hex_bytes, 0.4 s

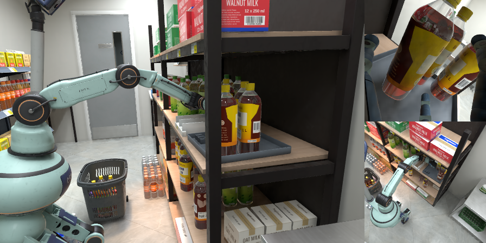R 197 186 965, 59 3 -81, -81 0 -59, 142, tips 0 -82 147, 71 41 147, -70 41 147. Base. Camera 1204, -1 24 97, 100 4 0

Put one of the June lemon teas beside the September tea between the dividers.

81280DA4B800800800000800800800800800800800800800800800800
